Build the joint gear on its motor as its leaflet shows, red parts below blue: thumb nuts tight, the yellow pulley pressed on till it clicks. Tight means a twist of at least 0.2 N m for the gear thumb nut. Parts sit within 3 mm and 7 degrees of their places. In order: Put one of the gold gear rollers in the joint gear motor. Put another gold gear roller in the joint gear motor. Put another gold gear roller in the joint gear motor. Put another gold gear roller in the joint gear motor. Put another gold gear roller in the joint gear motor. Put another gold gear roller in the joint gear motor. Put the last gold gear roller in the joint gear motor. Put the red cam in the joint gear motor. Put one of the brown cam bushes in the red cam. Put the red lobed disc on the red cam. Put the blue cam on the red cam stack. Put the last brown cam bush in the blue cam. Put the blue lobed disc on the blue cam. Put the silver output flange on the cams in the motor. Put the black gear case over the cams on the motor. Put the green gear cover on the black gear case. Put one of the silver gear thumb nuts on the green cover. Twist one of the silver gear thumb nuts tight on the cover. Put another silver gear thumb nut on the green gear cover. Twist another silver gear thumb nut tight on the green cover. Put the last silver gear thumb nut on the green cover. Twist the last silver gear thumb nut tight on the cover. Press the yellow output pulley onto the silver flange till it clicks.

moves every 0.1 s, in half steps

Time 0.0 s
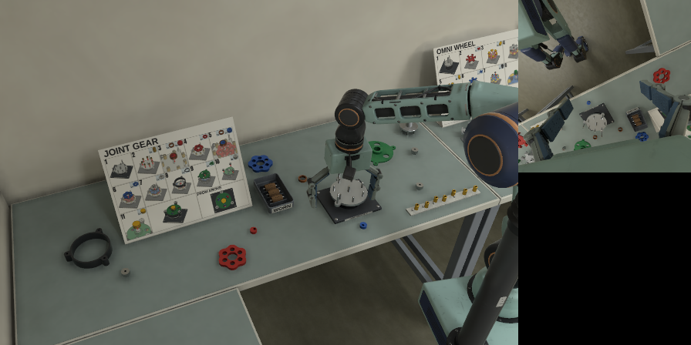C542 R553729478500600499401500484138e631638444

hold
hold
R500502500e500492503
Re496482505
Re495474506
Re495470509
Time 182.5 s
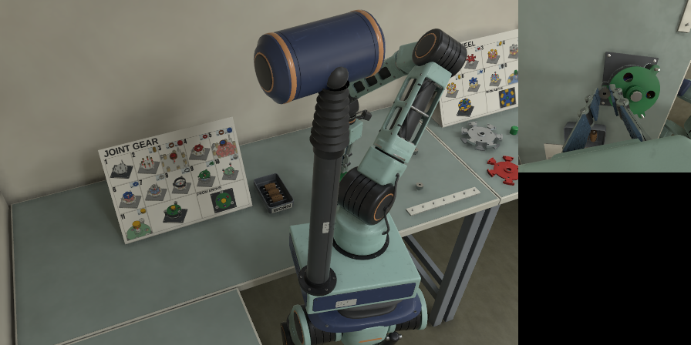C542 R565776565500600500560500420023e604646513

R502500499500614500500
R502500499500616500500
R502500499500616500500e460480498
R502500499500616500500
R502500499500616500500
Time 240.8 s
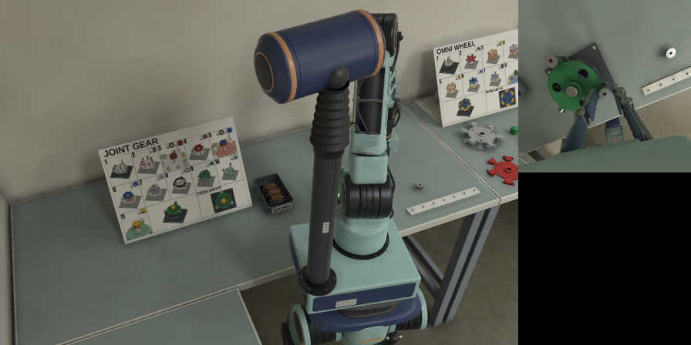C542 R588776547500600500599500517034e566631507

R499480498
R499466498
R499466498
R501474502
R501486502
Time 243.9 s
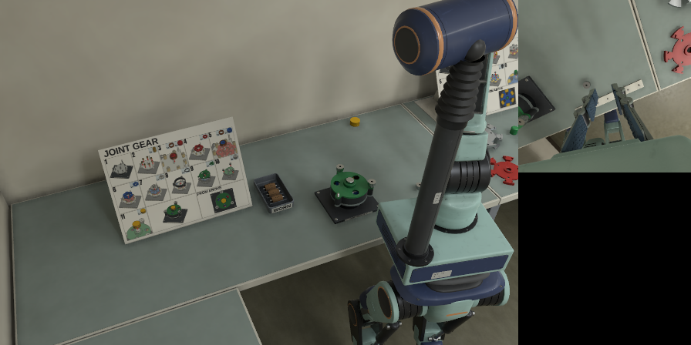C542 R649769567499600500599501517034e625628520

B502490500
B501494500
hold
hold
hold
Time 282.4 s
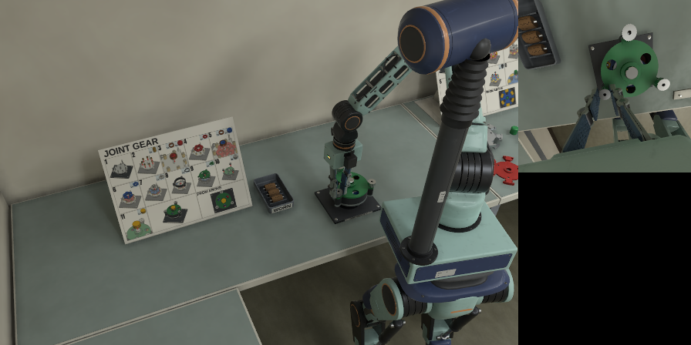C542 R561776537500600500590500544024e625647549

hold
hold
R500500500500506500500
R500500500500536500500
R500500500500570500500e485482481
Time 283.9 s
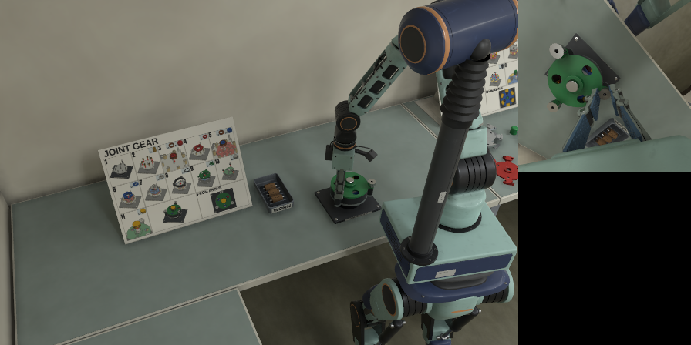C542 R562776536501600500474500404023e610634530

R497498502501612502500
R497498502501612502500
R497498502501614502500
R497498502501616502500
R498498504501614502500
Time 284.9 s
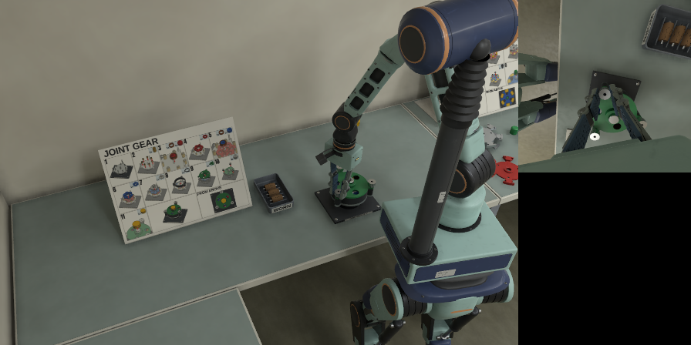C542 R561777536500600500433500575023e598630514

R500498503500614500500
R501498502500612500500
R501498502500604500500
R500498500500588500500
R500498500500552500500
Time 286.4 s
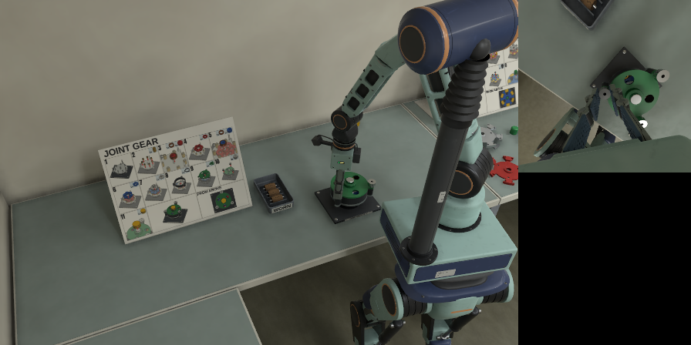C542 R561776537500600500521500598023e594629508

hold
hold
hold
hold
hold
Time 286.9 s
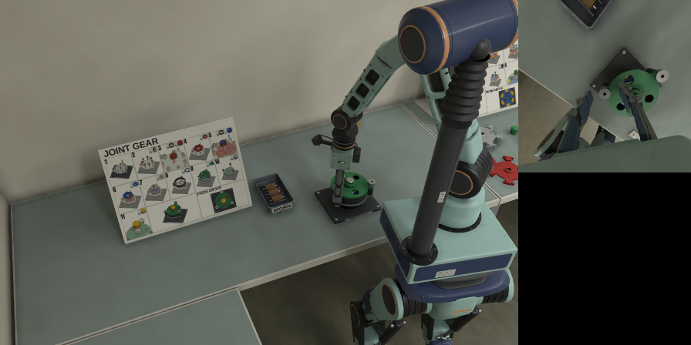C542 R561776537500600500521500598057e594629508

R501486502500498500500
R502462503
R507452525500488500500
R515458562500468497500
R523478591499454496500
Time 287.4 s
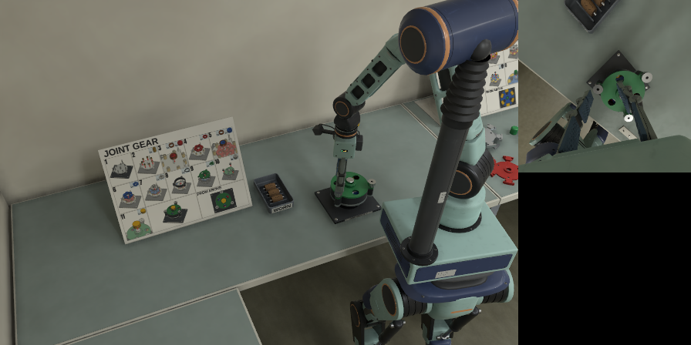C542 R563767543501600500510500600057e600627507

R527496603499446496500
R528508605502446496500
R528510605502446496500
R528510605502444496500
R529510606504444495500
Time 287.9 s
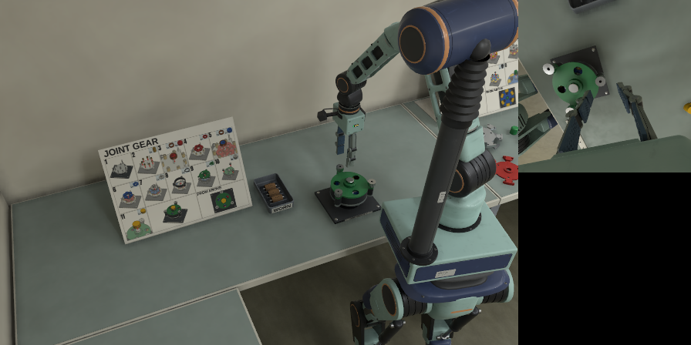C542 R570768571504600501460501592057e601632522

R529510609505444496500e516528563
R528510608503444498500
R529510606503446498500
R526510606506444498500
R526508606506444498500
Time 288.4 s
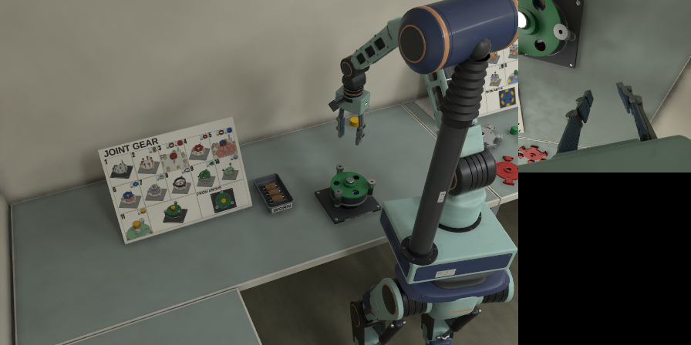C542 R577771600504600505419500559057e606642540

R526508606506446498500
R528510608504446499500
R528510608504444499500
R528510605504444499500
R528510605506444501500
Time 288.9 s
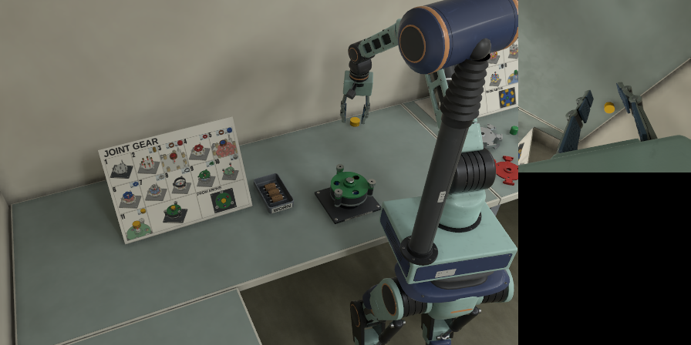C542 R585774629501600509401500511057e614655556

R527514603506446501500
R526522606506446501500
R520538588506454501500
R516558563506466501500
R509562538506480501500
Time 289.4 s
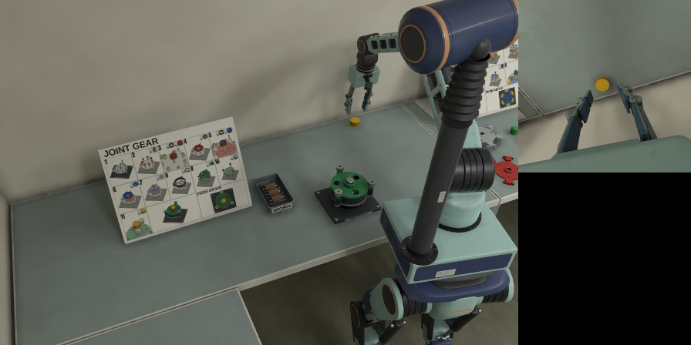C542 R591783654496599512406500467057e621678569

R501548517503492500500
R496528505
hold
R499502498
hold
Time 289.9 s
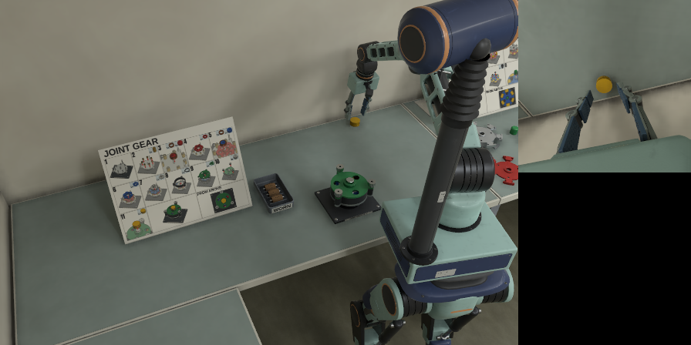C542 R591790656495599513407500464057e621684571

hold
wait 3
R500502500
hold
hold
hold
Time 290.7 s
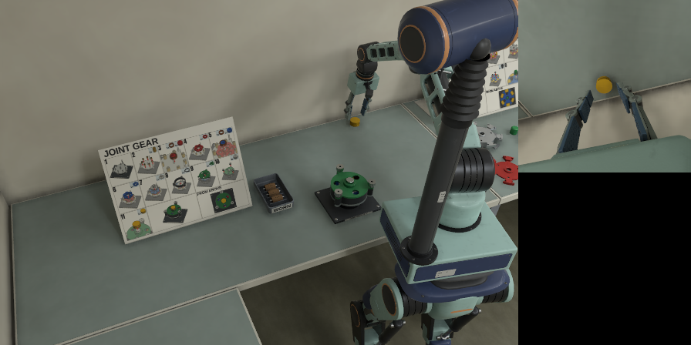C542 R592790656495599513407500464057e621684571

R499516498497500500500
R500532497493498498500
R499538498
R500530500
hold
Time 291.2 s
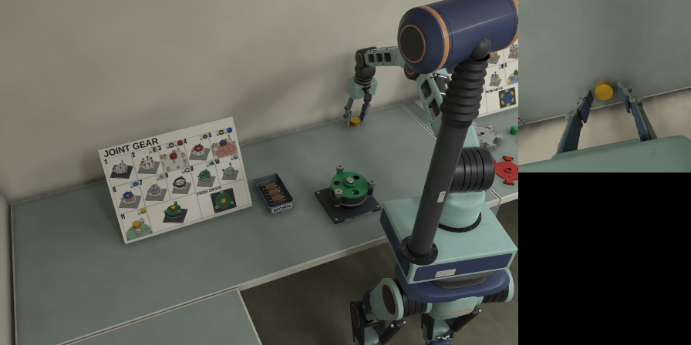C542 R591797655496599510407500463057e619690573

R500504500
hold
hold
R500500500500500500470
hold
hold
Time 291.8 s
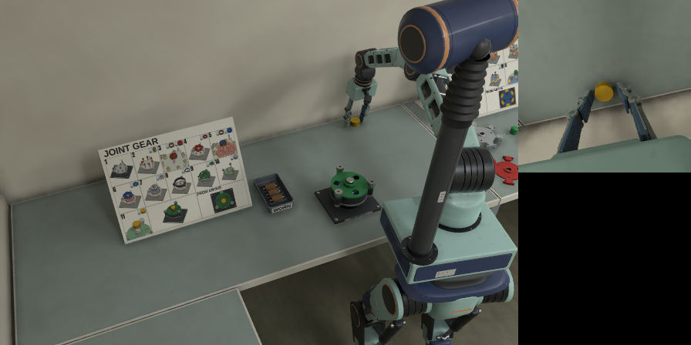C542 R591797655496599510407500463050e619690573

hold
hold
hold
R500498497
R499488486
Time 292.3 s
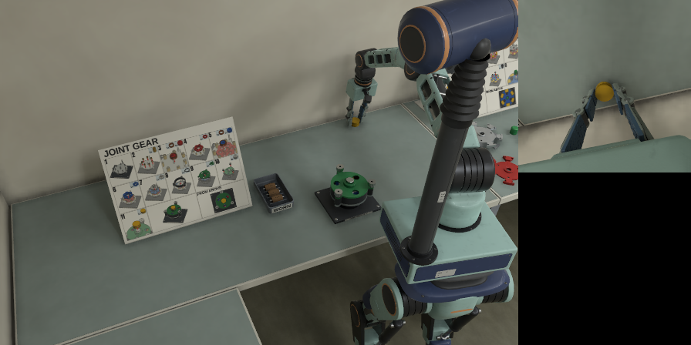C542 R591797655496599510407500463037e619690573

R496480472e513458490
R493486452e513446485
R491500439e508444481
R493512455e503470490
R497516480
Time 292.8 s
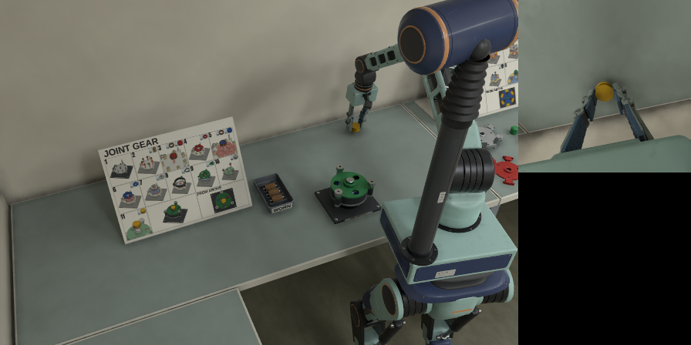C542 R590795644496599511407500463037e622677569

R499514496
hold
hold
R500500500500500500519
hold
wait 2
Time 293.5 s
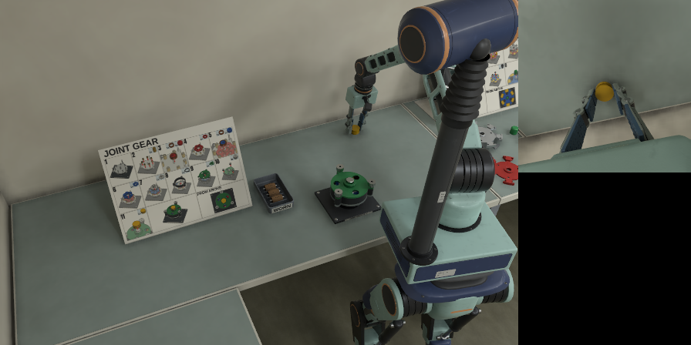C542 R590797643496599510407500463037e622678569

hold
hold
hold
hold
R500500500499500498500
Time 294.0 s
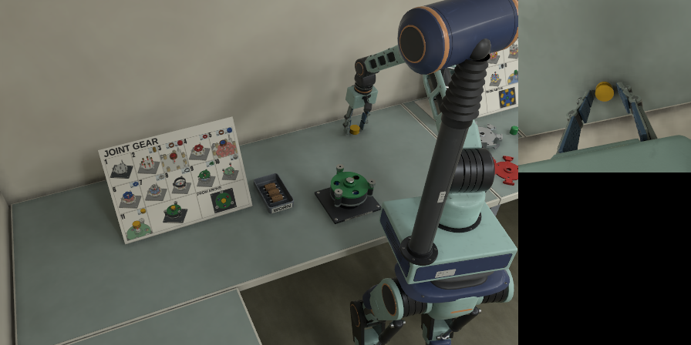C542 R590797643496599510407500463056e622678569

R500500500492500496500
R498500501486500495500
R498500501486500495500
R500502500492500496500
R500500500496500498500
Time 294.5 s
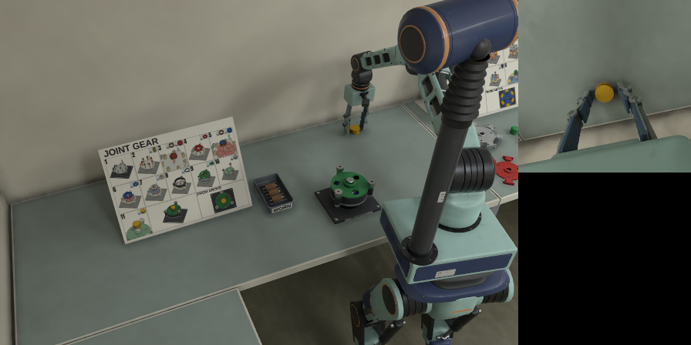C542 R589797643500600501407500463056e619684571

hold
hold
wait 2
R500500500500502500470
hold
R500500500500500500500
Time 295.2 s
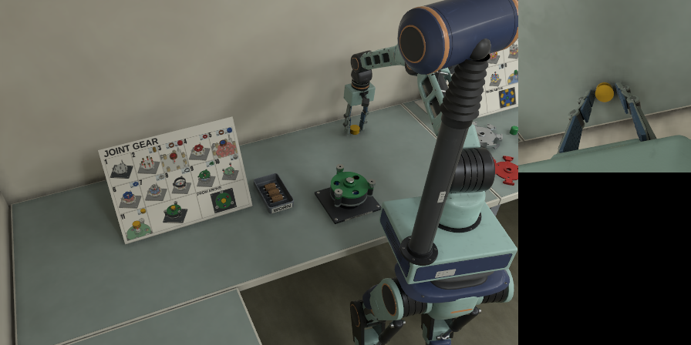C542 R589797643500600500407500464046e619685571

hold
hold
hold
R500488500
R500466500
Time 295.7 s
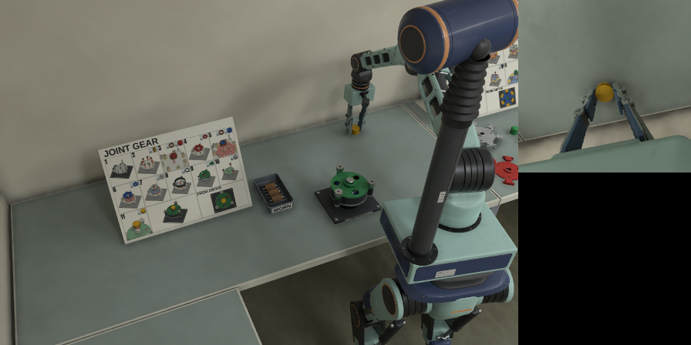C542 R589796643500600500407500463037e619684571

R499438488
R496416468
R489414440
R482434408
R477460386
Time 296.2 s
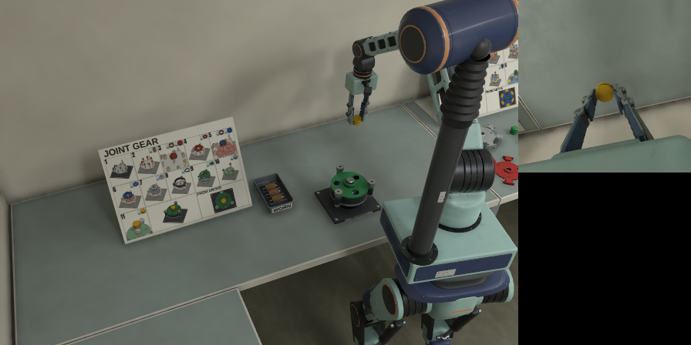C542 R587778631499600501407500463037e621663561

R475474380
R476482377497502500500
R476484377e498436441
R477484379
R477484379
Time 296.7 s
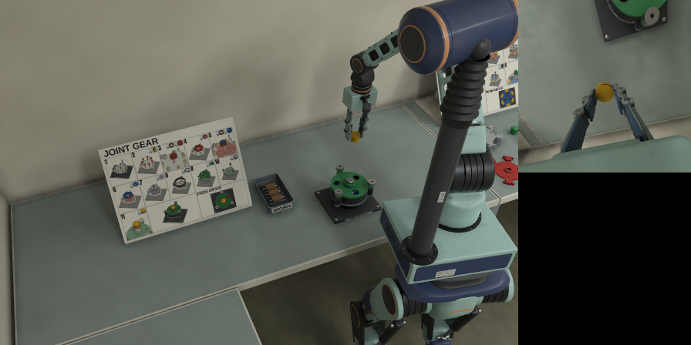C542 R581772598500600501407500464037e619642544

R475484376
R476484377
R475486380497502500500
R475486380
R478492390
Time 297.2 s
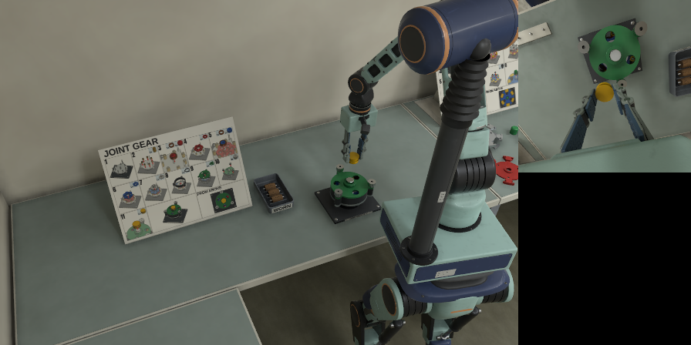C542 R575767565500600501406501466037e615630525

R481500403
R485508431
R491514462
R496514485
hold
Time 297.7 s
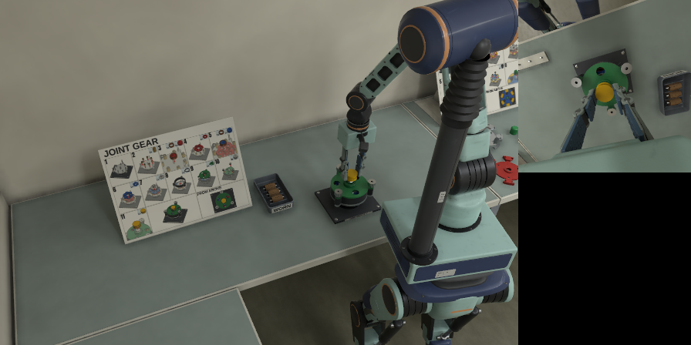C542 R572769549500600500406501465037e613627518

R500502500498500501500
hold
R500500500
hold
hold
hold
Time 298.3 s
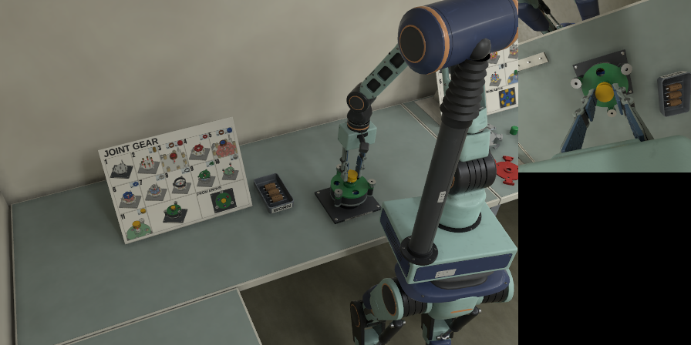C542 R572770549500600500406500465037e613628519

R500506503
R498510504
R496512505
R497512502
R499512498
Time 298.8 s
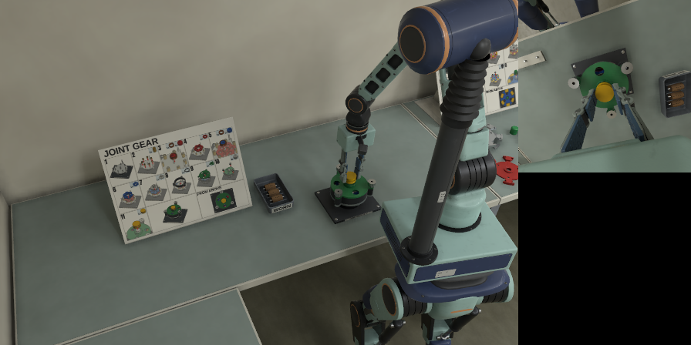C542 R571772550500600500406500465037e612629521

R502512499
R500510500
R500508500
R500508500500500500500
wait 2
R500502500
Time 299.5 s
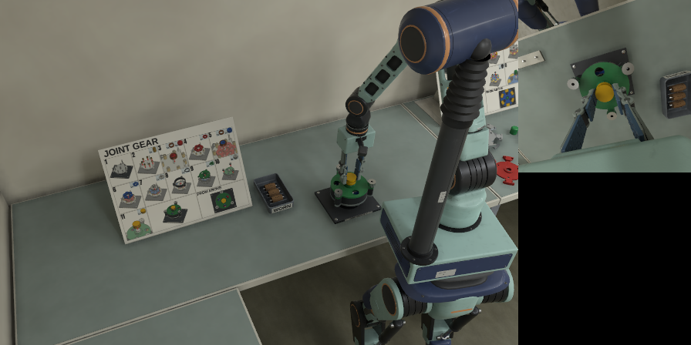C542 R572773550500600500406500465037e611629522

R500496500
hold
hold
R500496500
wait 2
R500496500500500500528
hold
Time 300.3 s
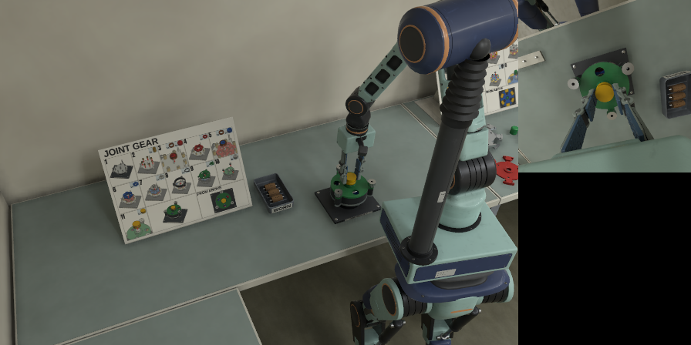C542 R572773550500600500406500465038e611629522

hold
hold
R500502500
hold
R500492500
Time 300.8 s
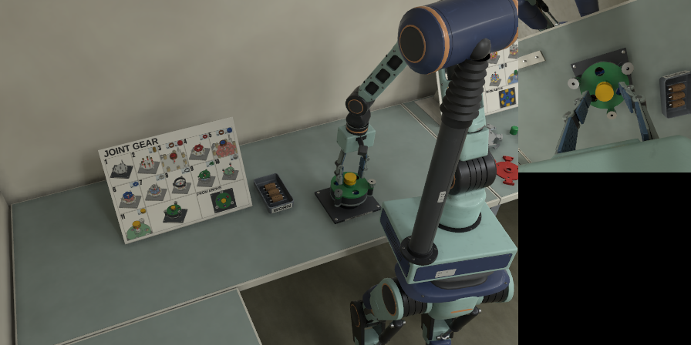C542 R572773550500600500406500465065e611629522

R500476500
R502454499
R499434498
R500428500
R500436500
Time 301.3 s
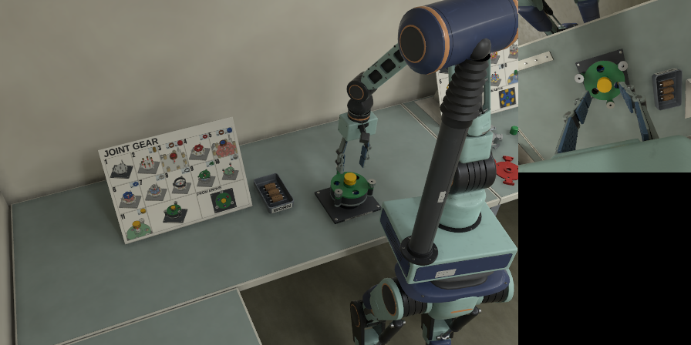C542 R572759549500600500406500466065e616624510

R500452500
R500468500
R500482500
hold
hold
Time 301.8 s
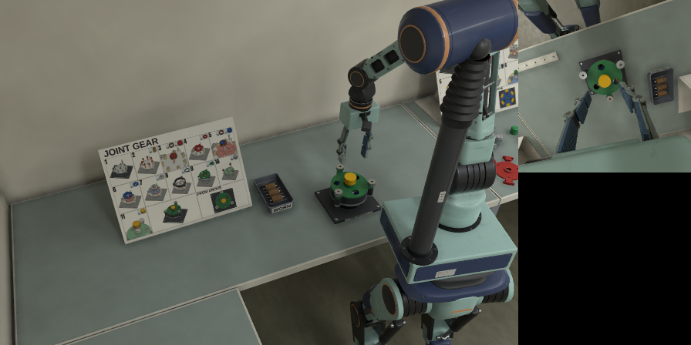C542 R572751549500600500406500465065e618622504

hold
hold
hold
hold
hold
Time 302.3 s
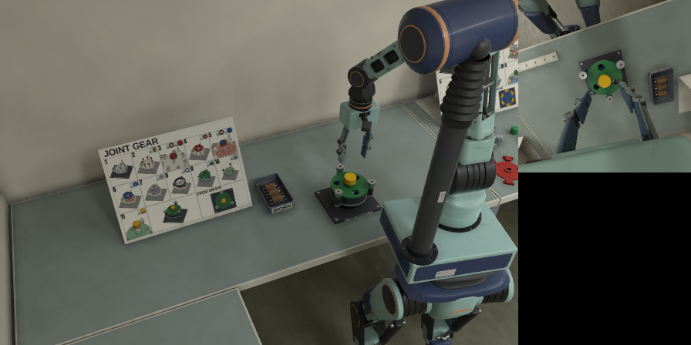C542 R572752550500600500406500465065e618622504

hold
hold
hold
hold
hold
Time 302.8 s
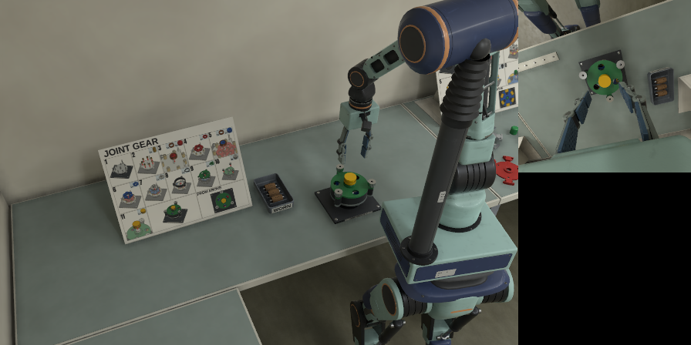C542 R572752550500600500406500465065e618622504

done
